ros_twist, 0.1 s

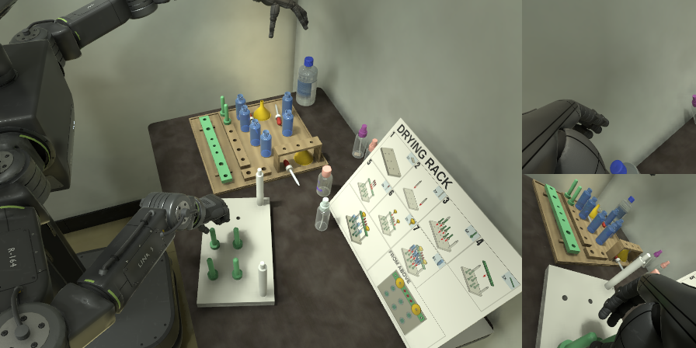R 397 -219 113, 6 2 -100, 77 64 5, 24, tips 12 21 104, 20 57 106, 5 58 106, -9 34 55, -18 34 49. L 712 258 281, 14 -28 -95, -98 8 -17, 81, tips 13 10 103, 18 -89 104, 3 -90 105, -11 -90 102, -24 -88 86. Base. Camera 383 -762 875, 15 65 -75, 97 -24 -1

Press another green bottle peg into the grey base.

right_twist: {linear: {x: 0.045, y: 0.158, z: 0.023}, angular: {x: -0.06, y: 0.10, z: -0.18}}
right_gripper: {position: 0.024}
right_thumb: {thumb_x: 0.000, thumb_y: 0.000, thumb_z: 0.000}
right_index: {index_x: 0.000, index_y: 0.000, index_z: 0.000}
right_middle: {middle_x: 0.000, middle_y: 0.000, middle_z: 0.000}
right_ring: {ring_x: 0.000, ring_y: 0.000, ring_z: 0.000}
right_little: {little_x: 0.000, little_y: 0.000, little_z: 0.000}
left_twist: {linear: {x: 0.000, y: 0.000, z: 0.000}, angular: {x: 0.00, y: 0.00, z: 0.00}}
left_gripper: {position: 0.081}
left_thumb: {thumb_x: 0.000, thumb_y: 0.000, thumb_z: 0.000}
left_index: {index_x: 0.000, index_y: 0.000, index_z: 0.000}
left_middle: {middle_x: 0.000, middle_y: 0.000, middle_z: 0.000}
left_ring: {ring_x: 0.000, ring_y: 0.000, ring_z: 0.000}
left_little: {little_x: 0.000, little_y: 0.000, little_z: 0.000}
cmd_vel: {linear: {x: 0.000, y: 0.000}, angular: {z: 0.00}}
